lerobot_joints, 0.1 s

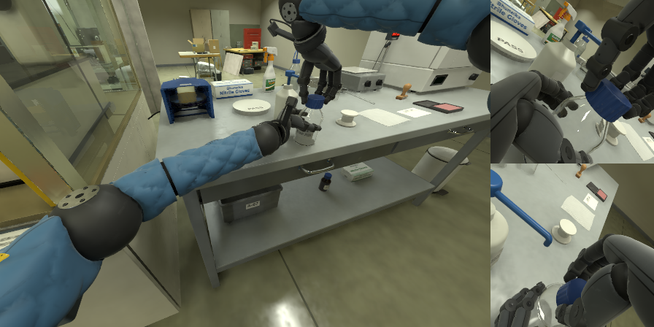R joints 148 34 -121 75 90 -111 111, 626 -374 137, 0 0 -100, 7 -100 0, 33, tips 17 24 123, 25 68 124, 6 77 125, -15 70 121. L joints 101 -22 -85 53 26 -23 140, 614 -373 69, -5 -97 -23, -100 5 -1, 62, tips 15 -10 124, 27 -88 126, 6 -89 125, -16 -89 121. Torso joints 170. Camera 225 -31 281, 75 -27 -61, -34 -94 0
{"right_j1.pos": 148.0, "right_j2.pos": 33.7, "right_j3.pos": -121.1, "right_j4.pos": 74.9, "right_j5.pos": 89.6, "right_j6.pos": -111.4, "right_j7.pos": 111.1, "right_grip.pos": 34, "right_thumb_x.pos": 17.0, "right_thumb_y.pos": 23.6, "right_thumb_z.pos": 123.2, "right_index_x.pos": 25.5, "right_index_y.pos": 68.2, "right_index_z.pos": 123.9, "right_middle_x.pos": 5.6, "right_middle_y.pos": 77.4, "right_middle_z.pos": 124.8, "right_ring_x.pos": -14.6, "right_ring_y.pos": 70.1, "right_ring_z.pos": 121.1, "left_j1.pos": 100.7, "left_j2.pos": -21.6, "left_j3.pos": -85.4, "left_j4.pos": 53.2, "left_j5.pos": 25.5, "left_j6.pos": -22.9, "left_j7.pos": 139.9, "left_grip.pos": 65, "left_thumb_x.pos": 15.3, "left_thumb_y.pos": -9.8, "left_thumb_z.pos": 123.5, "left_index_x.pos": 27.3, "left_index_y.pos": -87.8, "left_index_z.pos": 125.8, "left_middle_x.pos": 5.6, "left_middle_y.pos": -89.0, "left_middle_z.pos": 125.1, "left_ring_x.pos": -16.4, "left_ring_y.pos": -89.3, "left_ring_z.pos": 120.8, "t1.pos": 169.7}

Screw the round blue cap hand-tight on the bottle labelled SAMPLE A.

{"right_j1.pos": 147.8, "right_j2.pos": 33.6, "right_j3.pos": -121.0, "right_j4.pos": 74.5, "right_j5.pos": 90.1, "right_j6.pos": -111.8, "right_j7.pos": 111.4, "right_grip.pos": 19, "right_thumb_x.pos": 18.4, "right_thumb_y.pos": 31.5, "right_thumb_z.pos": 121.7, "right_index_x.pos": 25.5, "right_index_y.pos": 65.7, "right_index_z.pos": 123.5, "right_middle_x.pos": 5.6, "right_middle_y.pos": 73.4, "right_middle_z.pos": 124.3, "right_ring_x.pos": -14.6, "right_ring_y.pos": 68.0, "right_ring_z.pos": 120.6, "left_j1.pos": 100.5, "left_j2.pos": -21.7, "left_j3.pos": -85.0, "left_j4.pos": 53.0, "left_j5.pos": 25.2, "left_j6.pos": -24.1, "left_j7.pos": 140.5, "left_grip.pos": 49, "left_thumb_x.pos": 20.3, "left_thumb_y.pos": -42.8, "left_thumb_z.pos": 117.5, "left_index_x.pos": 28.3, "left_index_y.pos": -78.7, "left_index_z.pos": 125.9, "left_middle_x.pos": 5.6, "left_middle_y.pos": -75.5, "left_middle_z.pos": 123.2, "left_ring_x.pos": -16.3, "left_ring_y.pos": -81.6, "left_ring_z.pos": 120.7, "t1.pos": 169.6}
